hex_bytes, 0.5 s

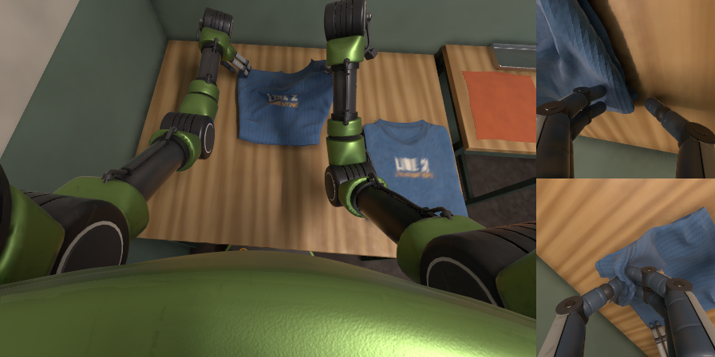R 198 562 554, 1 99 14, -57 12 -81, 0, tips 0 -7 142, 12 7 144, -12 9 144. L -107 709 686, 40 91 11, -82 30 49, 47, tips 0 33 145, 12 -31 147, -12 -31 147. Base. Camera 739, 0 94 35, 100 0 0

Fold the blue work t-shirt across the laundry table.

800800800800800800FFF8008008008008008008008008007FD79D843800800800C3F8007EF7FF80081B7FE8008197FE800800800
